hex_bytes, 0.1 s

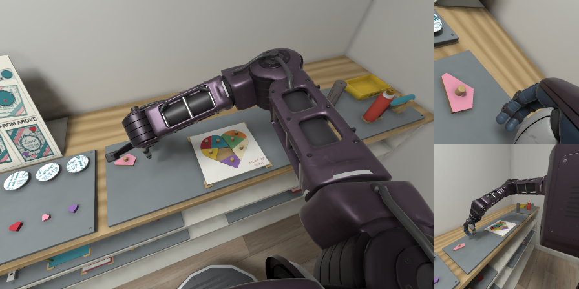R -203 462 336, 0 100 0, -52 0 85, 24, tips 12 21 104, 20 58 105, 5 58 105, -8 34 56, -17 33 50. Base. Head -22 52. Camera 532, 0 79 61, 100 0 0

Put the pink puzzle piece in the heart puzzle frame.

89B85B824800800800B37800800800800800800800800800800800800800800800800800800800800
